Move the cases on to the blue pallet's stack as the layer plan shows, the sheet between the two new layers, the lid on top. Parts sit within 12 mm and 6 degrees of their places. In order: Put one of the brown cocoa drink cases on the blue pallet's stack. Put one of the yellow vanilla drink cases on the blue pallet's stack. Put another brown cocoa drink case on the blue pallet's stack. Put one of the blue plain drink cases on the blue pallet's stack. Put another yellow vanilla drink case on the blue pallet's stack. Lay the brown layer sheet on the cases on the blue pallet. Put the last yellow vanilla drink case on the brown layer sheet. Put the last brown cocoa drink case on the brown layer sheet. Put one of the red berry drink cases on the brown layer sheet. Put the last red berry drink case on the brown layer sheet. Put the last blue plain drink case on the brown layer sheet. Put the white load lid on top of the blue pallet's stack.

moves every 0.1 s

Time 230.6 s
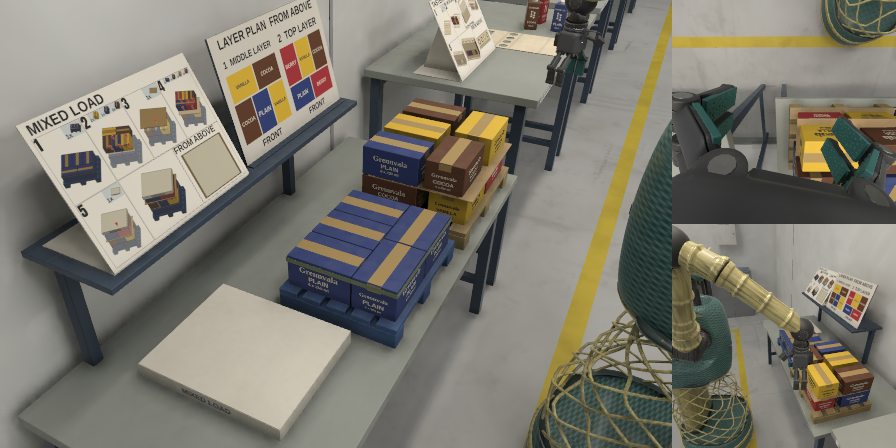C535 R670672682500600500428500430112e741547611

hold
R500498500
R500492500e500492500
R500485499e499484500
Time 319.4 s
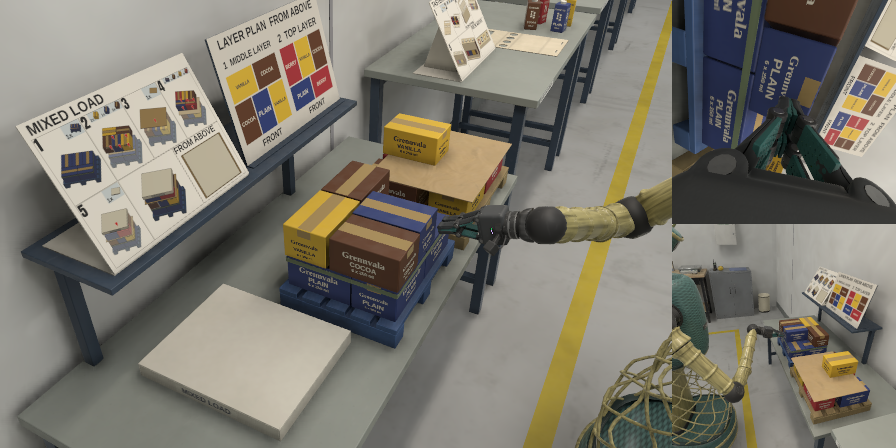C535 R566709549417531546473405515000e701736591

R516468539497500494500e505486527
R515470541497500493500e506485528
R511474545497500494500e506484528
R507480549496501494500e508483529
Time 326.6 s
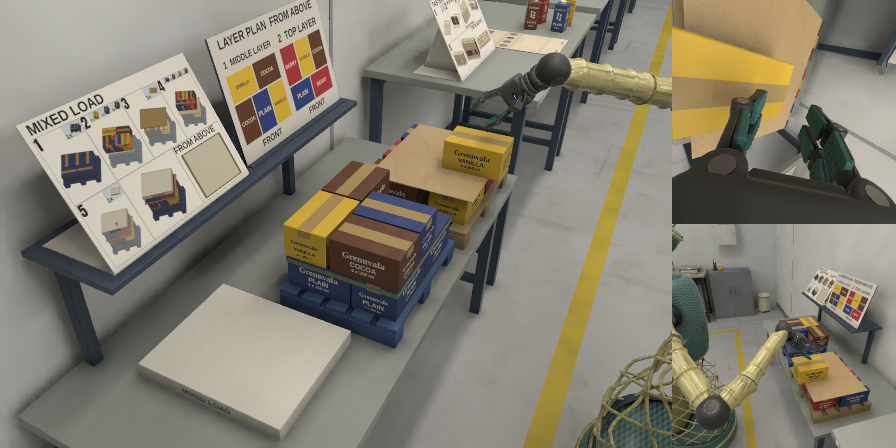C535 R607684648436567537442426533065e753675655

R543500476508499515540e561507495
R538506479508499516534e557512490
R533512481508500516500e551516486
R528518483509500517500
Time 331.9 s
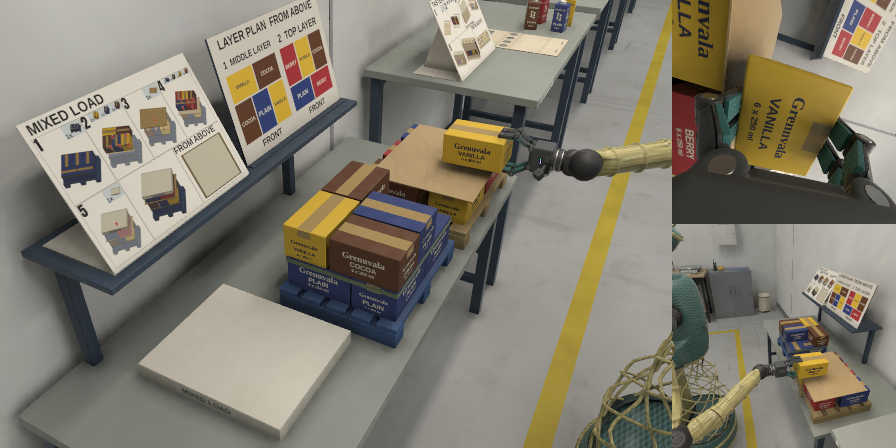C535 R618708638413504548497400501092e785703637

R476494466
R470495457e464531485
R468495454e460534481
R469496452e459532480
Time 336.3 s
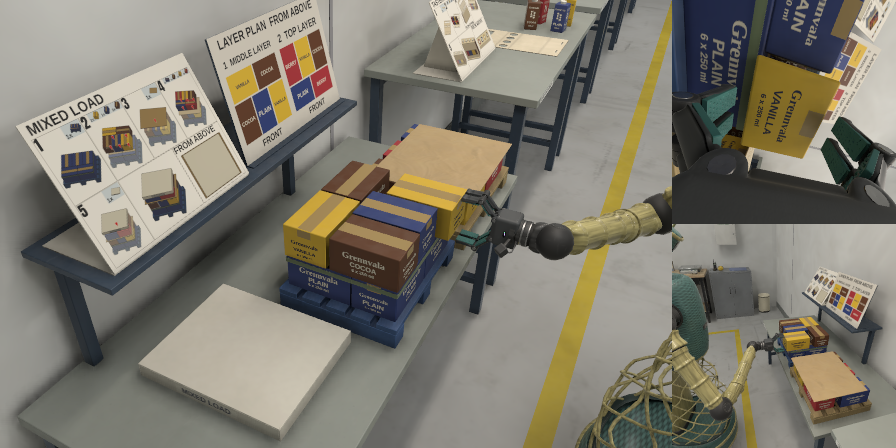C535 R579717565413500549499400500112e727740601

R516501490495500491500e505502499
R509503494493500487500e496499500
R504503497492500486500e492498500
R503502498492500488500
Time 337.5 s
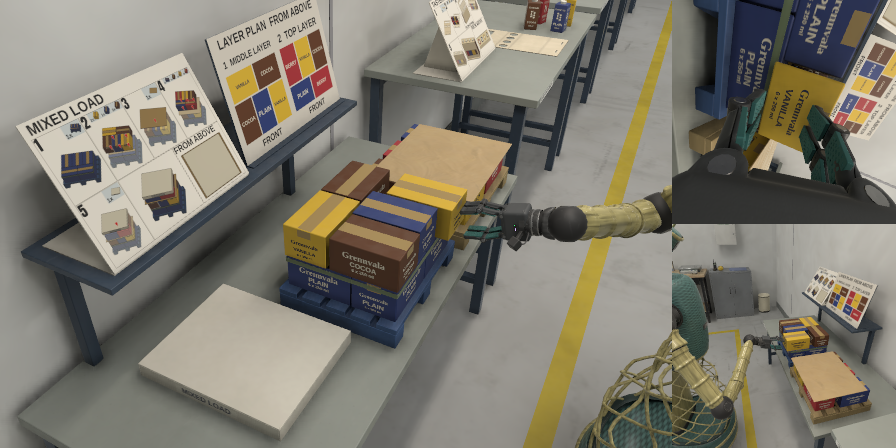C535 R583718562415526546477403513045e726739601

R500500500500500500460
R500500500500500500468
hold
hold
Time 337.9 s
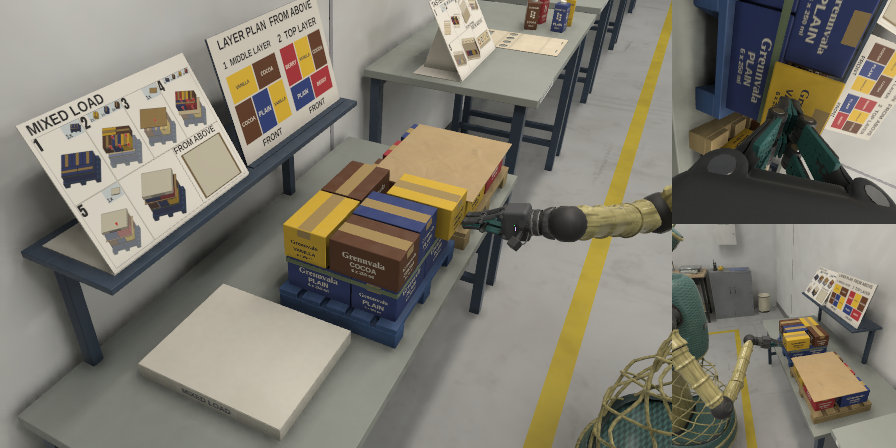C535 R583718562415526546477404513000e726739601

hold
R499500500
R496500502
R492500504
R488499505
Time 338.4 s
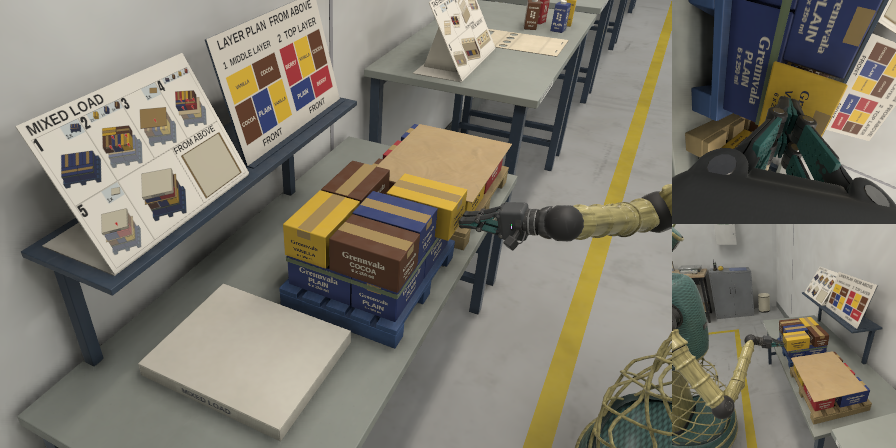C535 R581718563415526546477404513000e724738601

R485499506e491498499
R483499508501500500500e490498499
R482500510
R482500511
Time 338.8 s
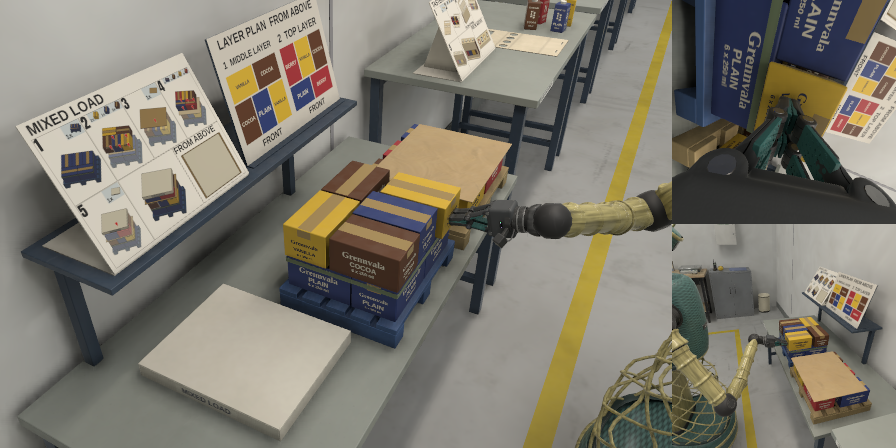C535 R574717566415526547477403512000e720737601

R486501509
R492501506
hold
hold
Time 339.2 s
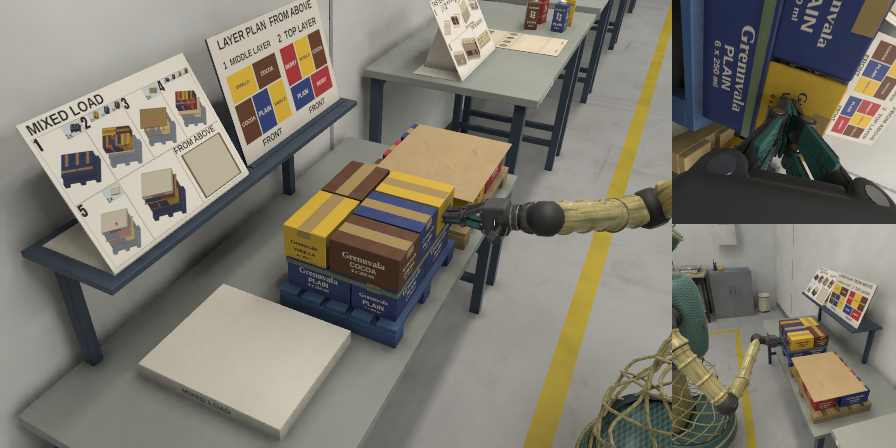C535 R572718568415526546477403512000e719736602

hold
R505499498
R511498497
R518498503500500501500e516503504
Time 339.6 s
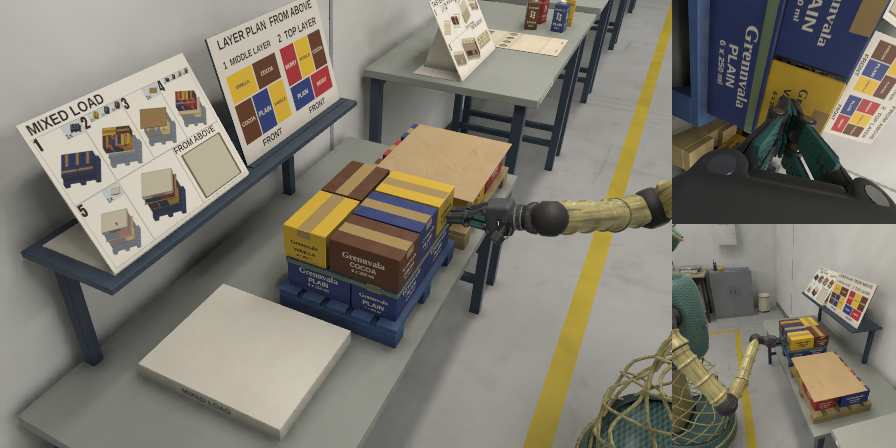C535 R575717567415526547477403512000e720736603

R521498514501500502500e525501509
R524500528502500503500e534496518
R526500537502500504500e540492524
R529500542502500504500e544489526
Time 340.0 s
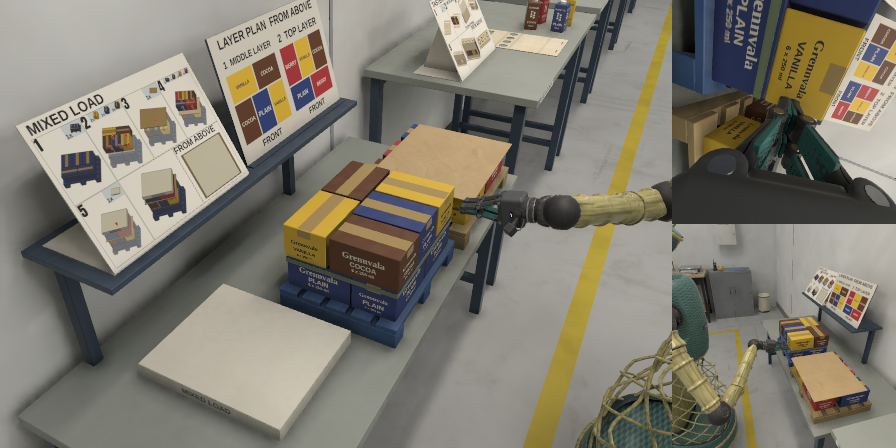C535 R586717580414521547482402510000e734735610

R530498542502500504500e546487525
R530499541502500504500e547486523
R530501542502500504500e547485521
R529502542503500504500e547484518
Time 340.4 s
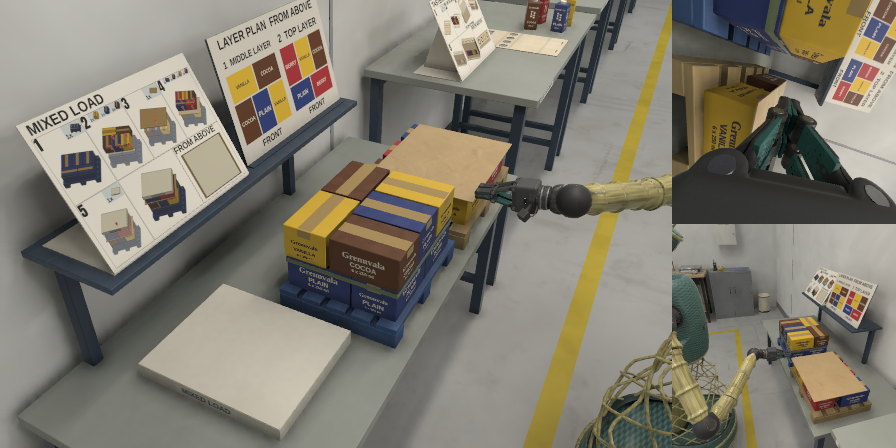C535 R599717598413515547487401507000e754729620

R529503542503501504500e547483515
R528507542502501504500e545483512
R526510542502500505500e543484509
R527513541502500504500e542485506
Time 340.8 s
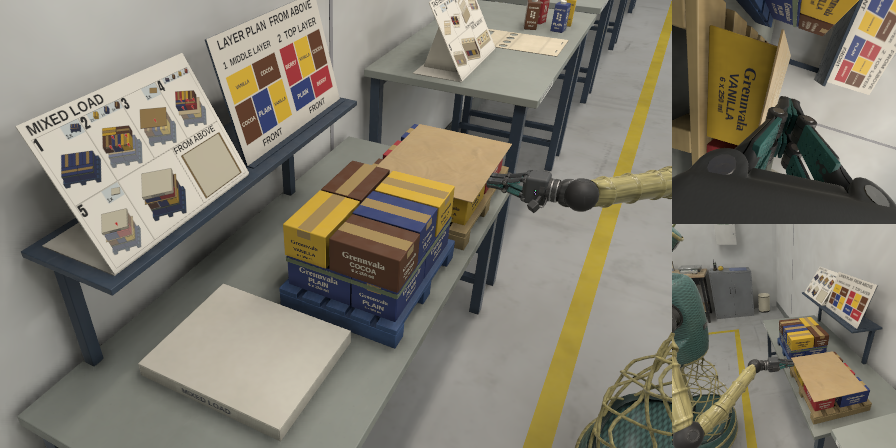C535 R611720616413507548494400504000e774721626

R529513540503500504534e541486503
R528514541503500504500e538485503
R525514540502500504500e529477510
R518511530501501503500e519479511
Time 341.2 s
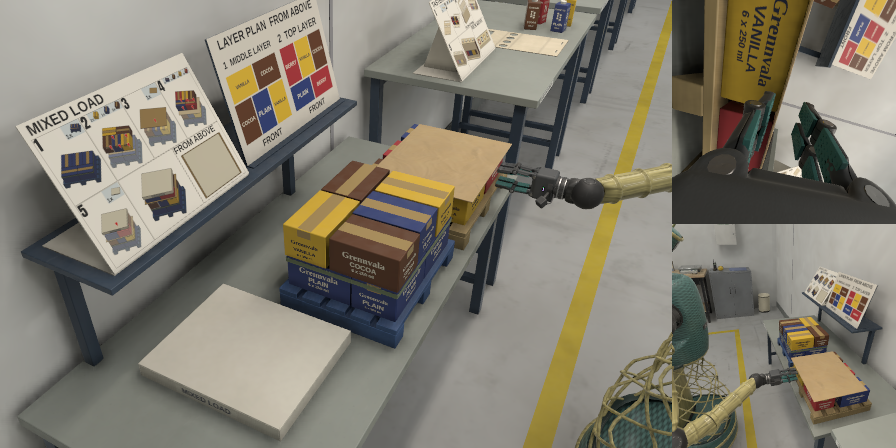C535 R623726634412501548499400500034e789713628

R512508518e512489504
R506504508
R502501503501500500500
hold
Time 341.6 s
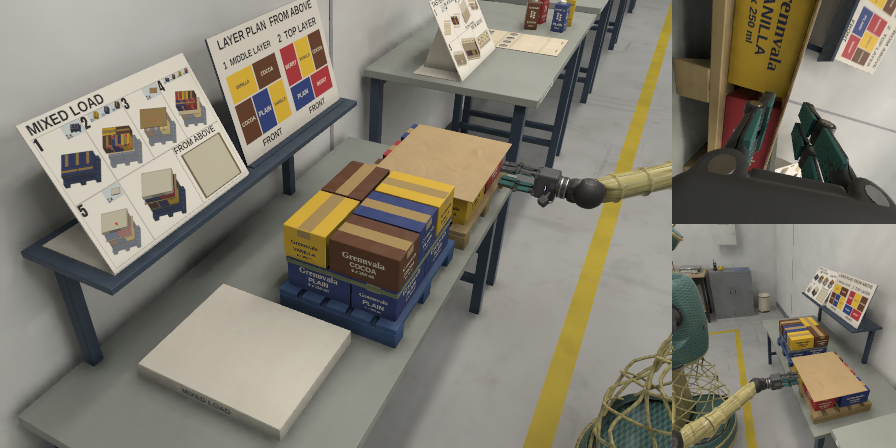C535 R625728637413500548500400500034e793710629

hold
hold
hold
R496499501
R491498503
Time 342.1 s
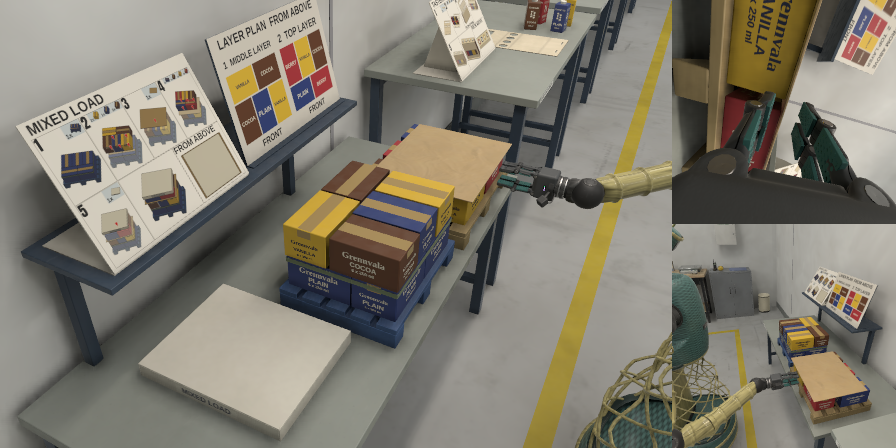C535 R624728637413500549500400500034e792710629

R486497506
R484498508499501500500
R486499508
R490500505500500500500
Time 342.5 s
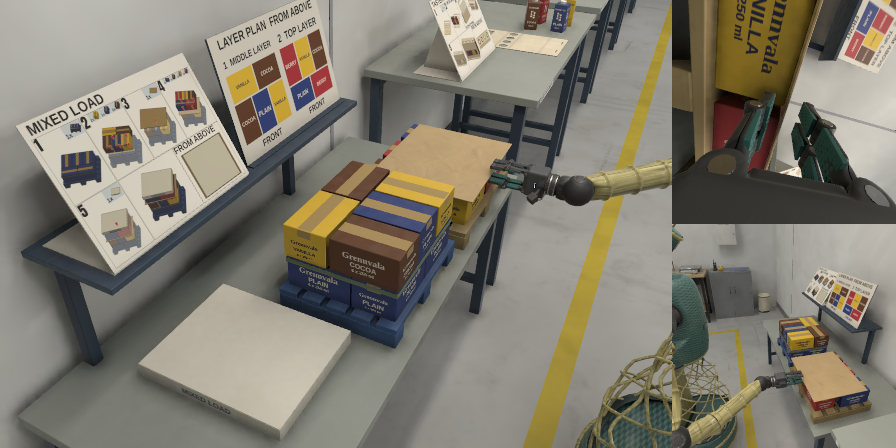C535 R618727640413500549500400501034e787712631

R495499503
hold
hold
R500500499500500500466
hold
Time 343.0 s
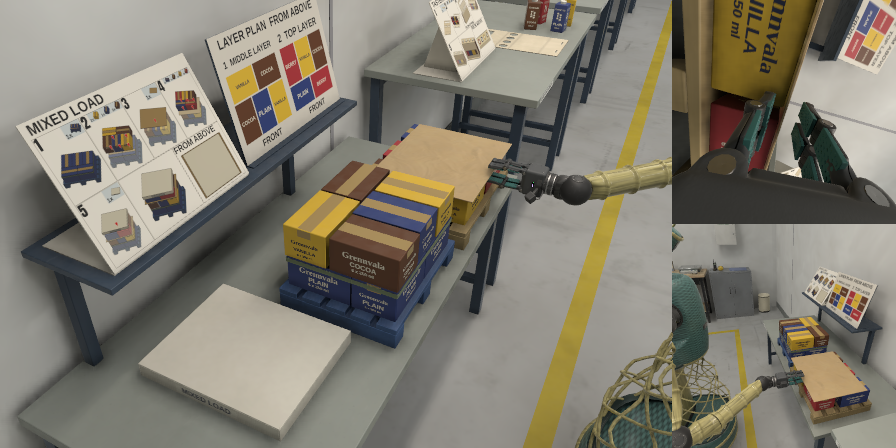C535 R617727641413500549500400500032e785712631

hold
hold
hold
hold
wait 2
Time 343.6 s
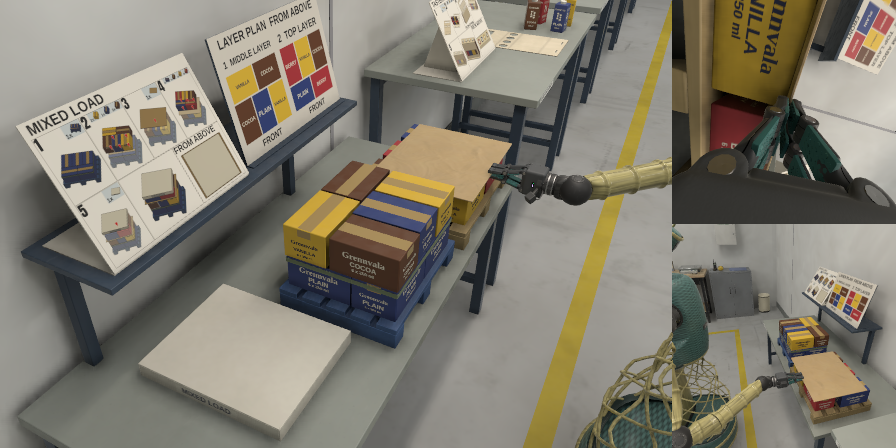C535 R617727641413500549500400500002e785712631

R503500499
R505500498500500500514
R504500498500500500511e504503497
Re502504497
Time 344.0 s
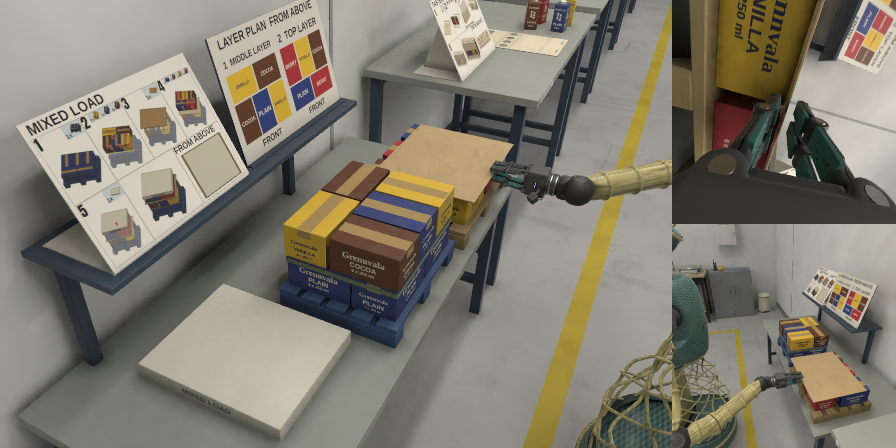C535 R619727640413500549500400500017e787712631

hold
hold
hold
R497499502500500501500
R494499504500500501483
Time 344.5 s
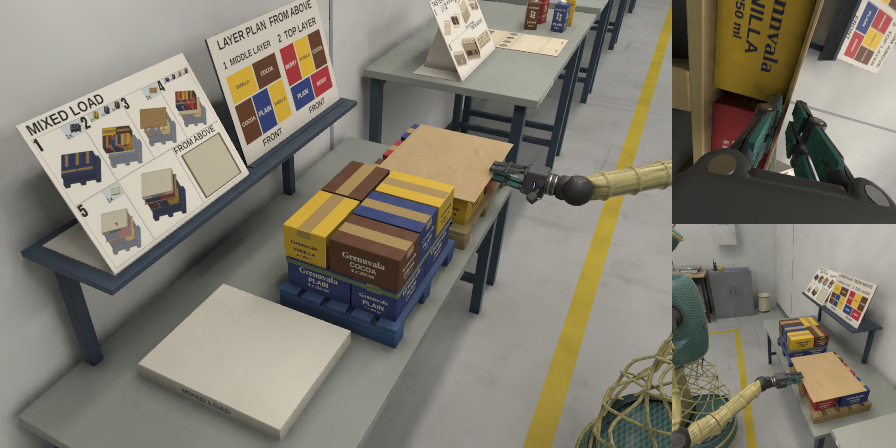C535 R618727641413499549501400500017e787712630

R495500503
R498500501
hold
hold
hold
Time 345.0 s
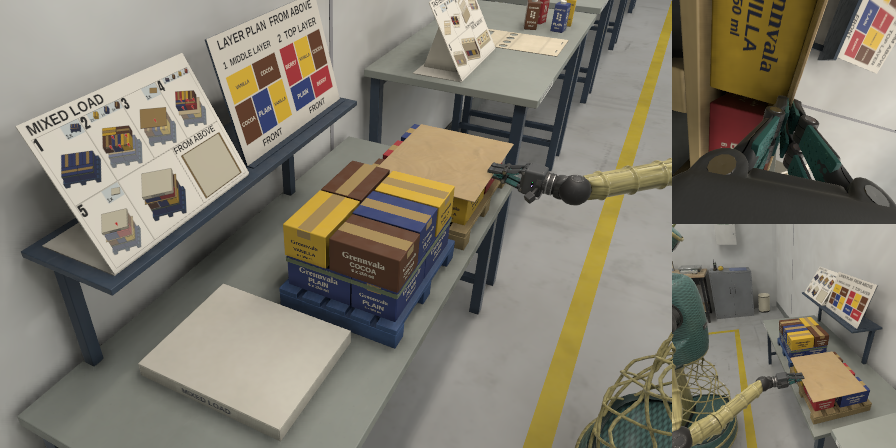C535 R617727641413500549501400500002e785713630

R500495499
R501490499
R500483500
R500479500
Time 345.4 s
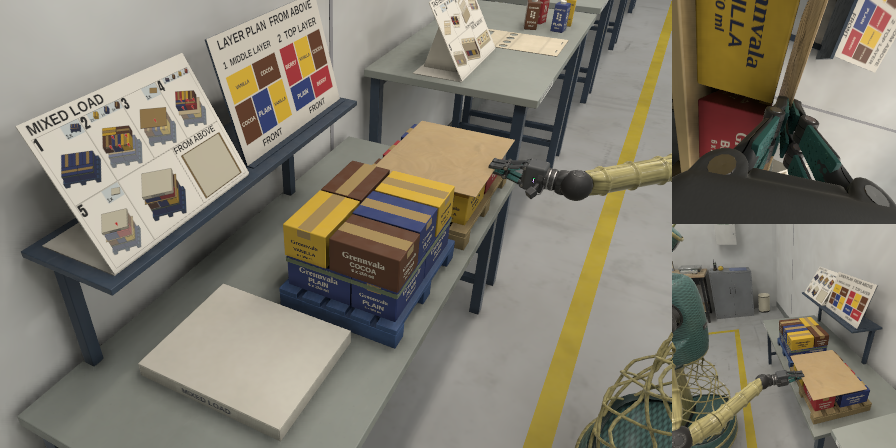C535 R617722641413500549500400500002e786710632

R500480500
R500486500
R500493500
hold
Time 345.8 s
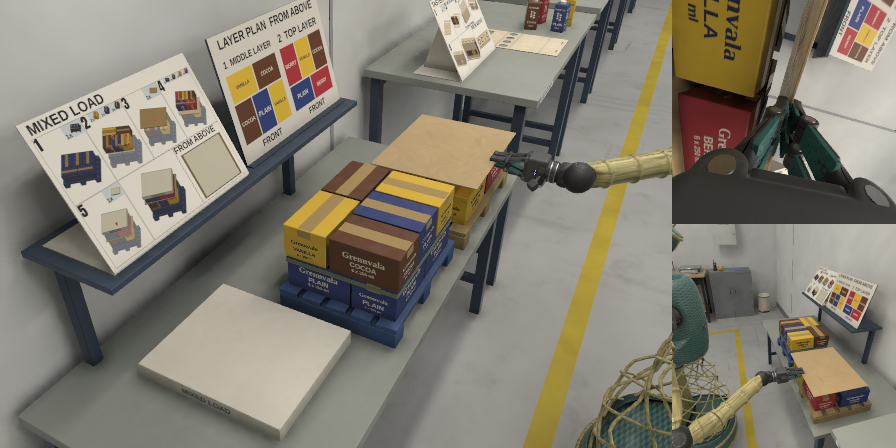C535 R617717641413500549500400500002e786707634

hold
hold
R497494496e498503498
R494488491
R490478482
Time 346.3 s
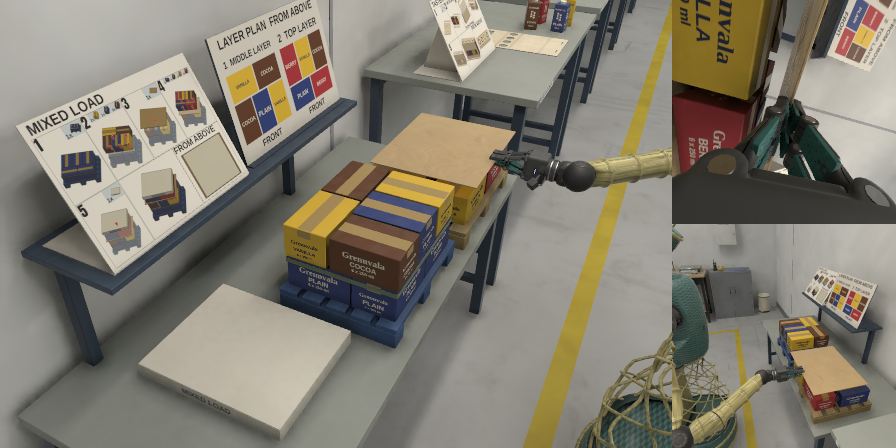C535 R616715640413500549500400500002e784708634

R486469475
R483465471e475502505
R482463469e471504503
R481464467e467505502
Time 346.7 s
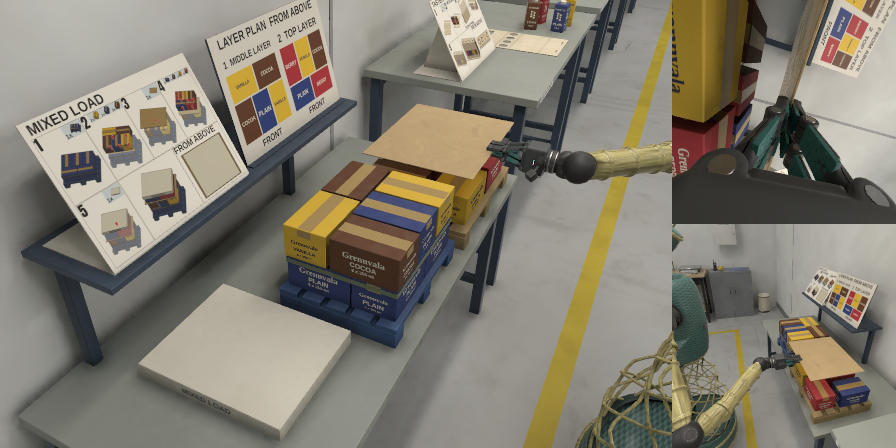C535 R610701628413500549500400501002e774708637

R479467466e463506500
R476473462e458511496
R473477459e453514492
R473483456e452516488
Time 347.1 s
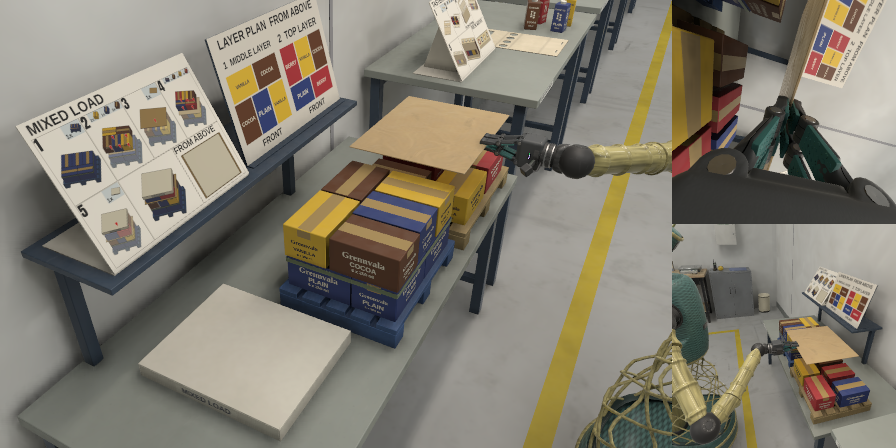C535 R599689612413500549500400500002e756712635

R475487455e453516485
R476494454e456518481
R477498454500499501500e457518477
R476502452e458518474
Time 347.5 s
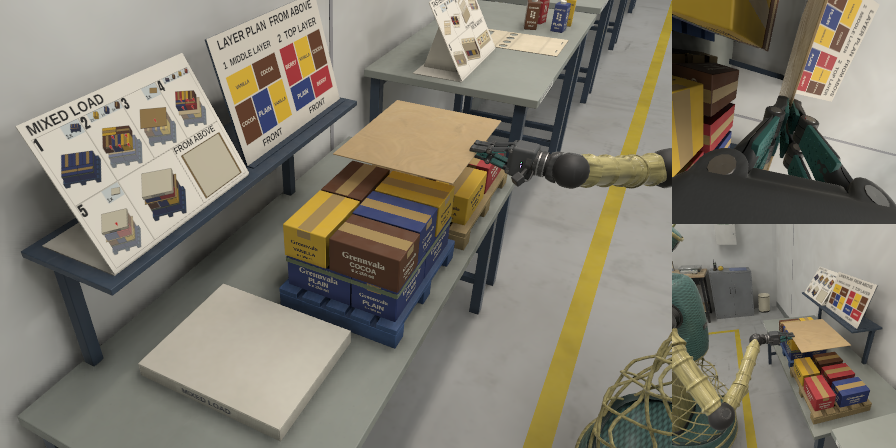C535 R589685593413500549501400500002e736720627

R476504453e459517472
R475507453e459515470
R473509453e460515468
R473510455e463513467
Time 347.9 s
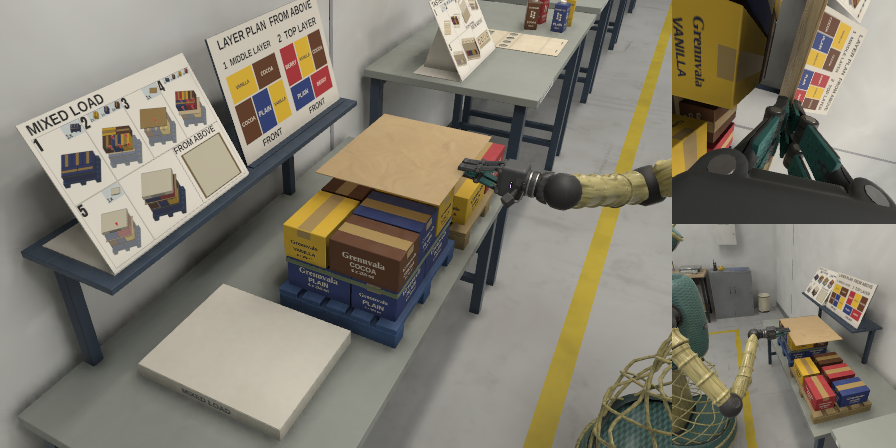C535 R578688573413499549501400500002e718727615

R474511455e465511467
R474511455e466509467
R474511457e468508467
R476511460e472507468
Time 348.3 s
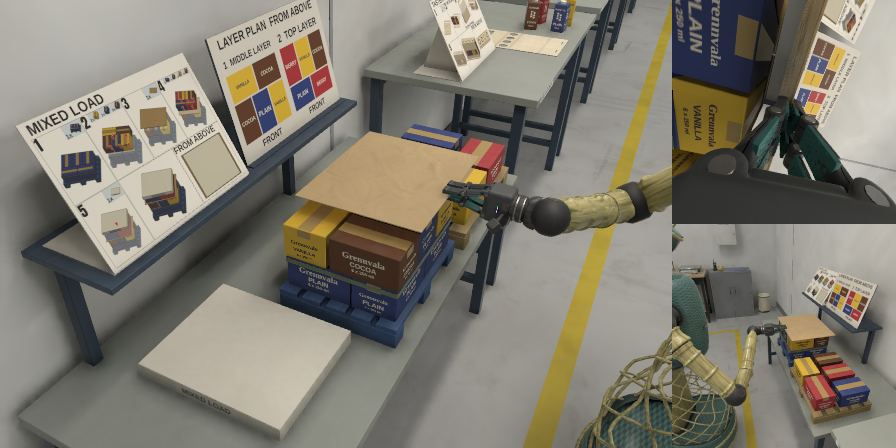C535 R566693554413499549501400500002e703731600

R479511463e476505471
R485509472e483503479
R491506482e490502487
R496503492e496501494
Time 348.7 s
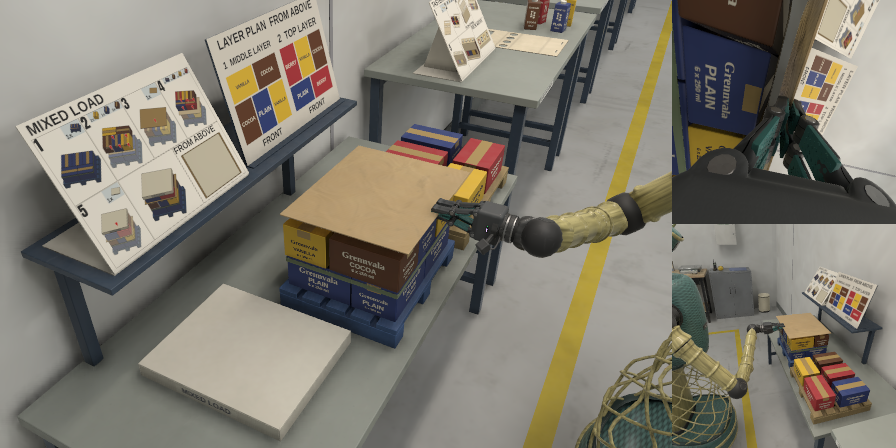C535 R559697542413499549501400500002e695733590

hold
R500500500
hold
hold
R501504500501500500500
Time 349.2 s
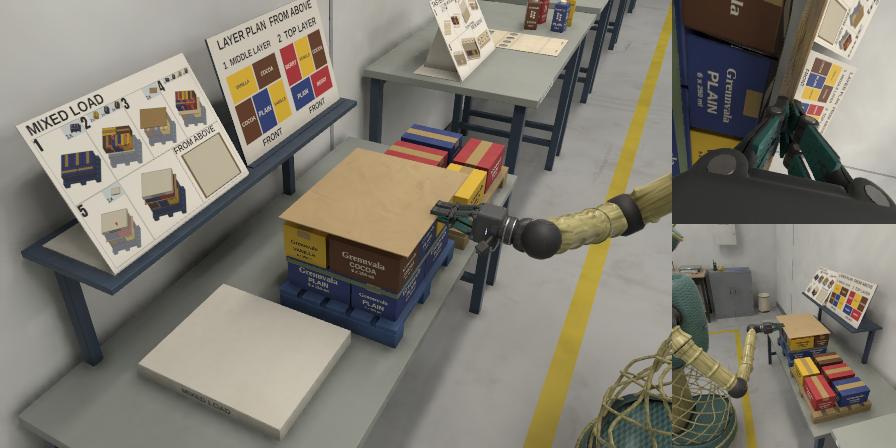C535 R559697541413499549501400501002e695733590

R501509500
R500513499
R500514498
R501512498
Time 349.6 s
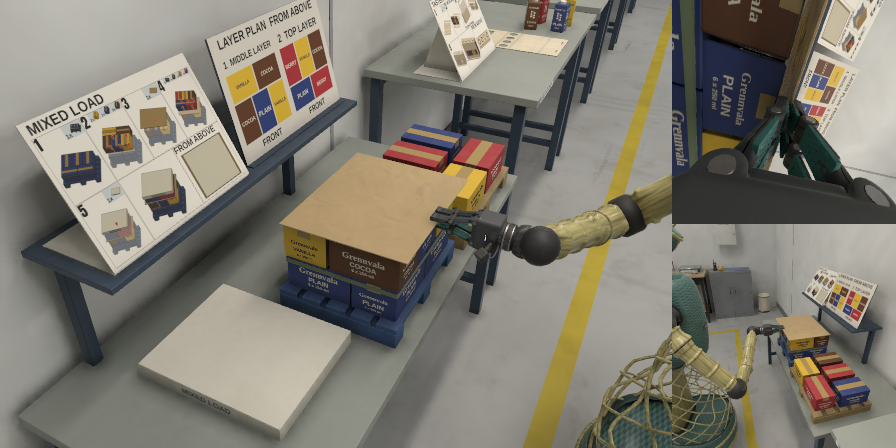C535 R559702541413499549501400500002e696734590

R501508499
R500504500
R500501500500500500516e502502497
hold
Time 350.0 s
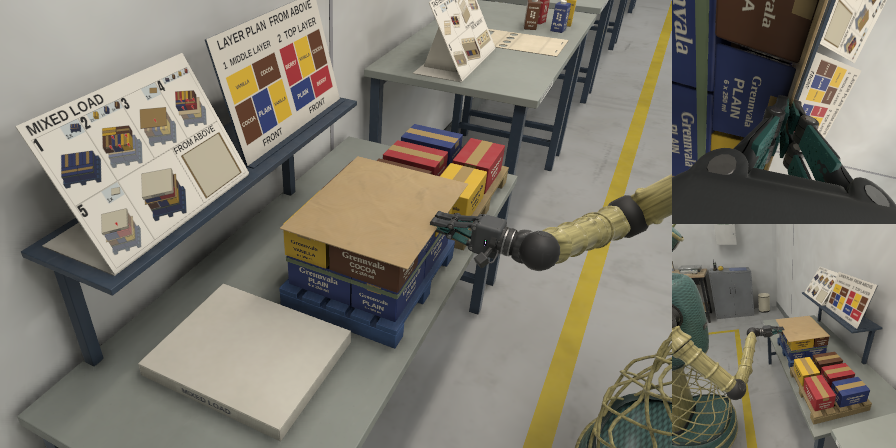C535 R559704540413499549501400500004e697734589

hold
hold
hold
R502500498
R505500497
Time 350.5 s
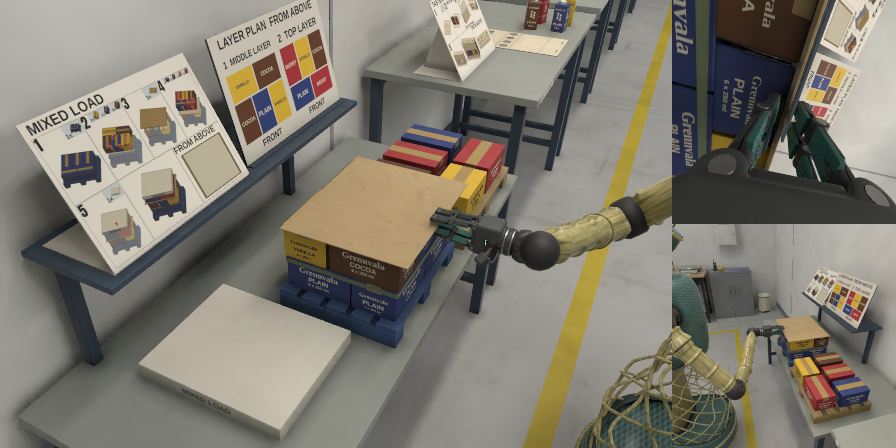C535 R559704540413499549501400500022e698735589

R506501497500500499500
R505501497
R503501497
hold
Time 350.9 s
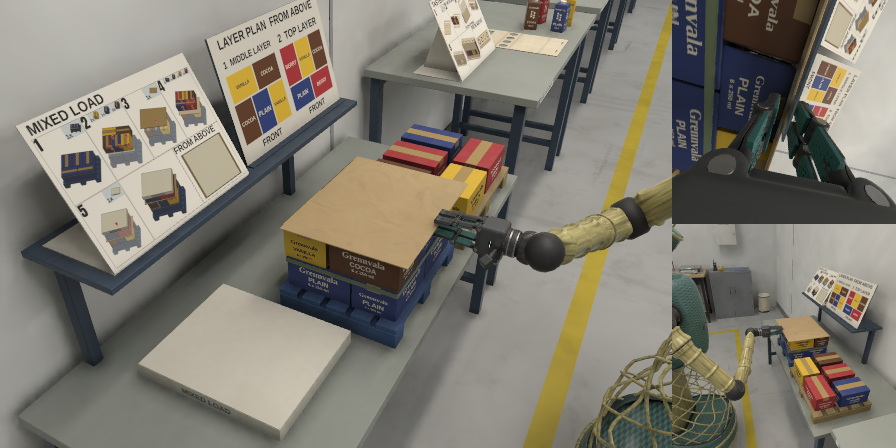C535 R561705539413500549500400500022e698735589

hold
R500499500500500500478
hold
hold
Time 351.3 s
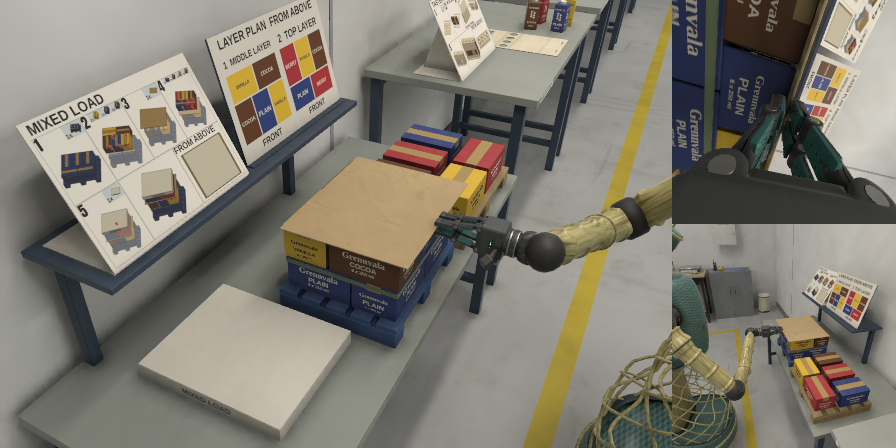C535 R561704539413500549500400500003e698735589

hold
R500501500
R497501502
R495502503
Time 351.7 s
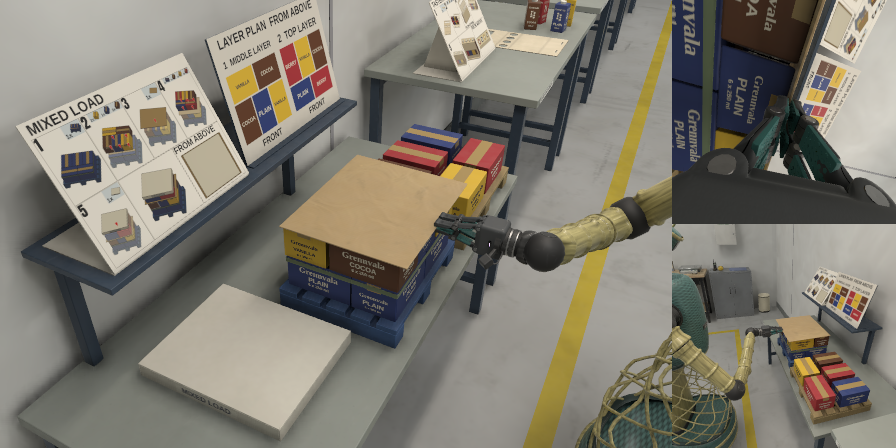C535 R561704539413500549500400500002e698735589

R493502504
R494502503
R496503503
R498503502500500499519
